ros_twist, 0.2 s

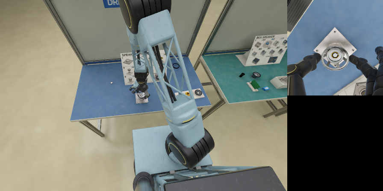R 540 143 73, 0 0 -100, 76 65 0, 72, tips 0 -49 175, 30 106 170, 0 46 177, -30 106 170. Base. Camera 8 194 916, 52 -7 -85, -13 -99 0

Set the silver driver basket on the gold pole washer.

twist: {linear: {x: 0.000, y: 0.000, z: 0.000}, angular: {x: 0.00, y: 0.00, z: 0.00}}
gripper: {position: 0.079}
thumb: {thumb_x: 0.000, thumb_y: -0.010, thumb_z: 0.001}
index: {index_x: 0.000, index_y: 0.058, index_z: -0.036}
middle: {middle_x: 0.000, middle_y: 0.010, middle_z: 0.000}
ring: {ring_x: 0.000, ring_y: 0.059, ring_z: -0.036}
cmd_vel: {linear: {x: 0.000, y: 0.000}, angular: {z: 0.00}}
